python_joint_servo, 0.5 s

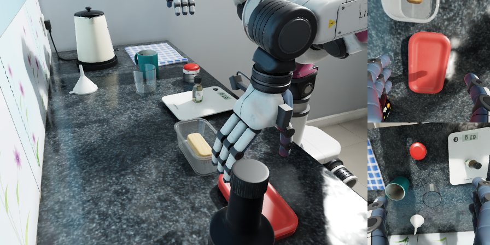R joints 168 15 49 91 -29 -84 -42, 496 -84 1181, 0 0 -100, 0 100 0, 126, tips 0 -75 145, 23 74 147, 0 74 147, -23 74 147. L joints 164 55 19 86 -56 -78 8, 549 491 1005, 0 -5 -100, -100 -2 0, 119, tips 0 68 146, 23 -67 147, 0 -69 148, -23 -69 147. Torso joints 145. Camera 816 830 1330, -30 -80 -52, -94 35 -1
right.servo_j([2.935, 0.266, 0.861, 1.582, -0.504, -1.464, -0.738])
right.gripper.move(0.126)
right.move_thumb(0.000, -0.075, 0.145)
right.move_index(0.023, 0.074, 0.147)
right.move_middle(0.000, 0.074, 0.147)
right.move_ring(-0.023, 0.074, 0.147)
left.servo_j([2.856, 0.966, 0.331, 1.505, -0.975, -1.359, 0.139])
left.gripper.move(0.119)
left.move_thumb(0.000, 0.068, 0.146)
left.move_index(0.023, -0.067, 0.147)
left.move_middle(0.000, -0.069, 0.148)
left.move_ring(-0.023, -0.069, 0.147)
torso.move(0.145)

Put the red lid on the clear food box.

right.servo_j([2.934, 0.265, 0.861, 1.581, -0.504, -1.464, -0.738])
left.servo_j([2.835, 0.977, 0.321, 1.501, -0.986, -1.334, 0.126])
left.gripper.move(0.114)
left.move_thumb(0.000, 0.062, 0.147)
left.move_index(0.023, -0.065, 0.147)
left.move_middle(0.000, -0.066, 0.148)
left.move_ring(-0.023, -0.066, 0.148)
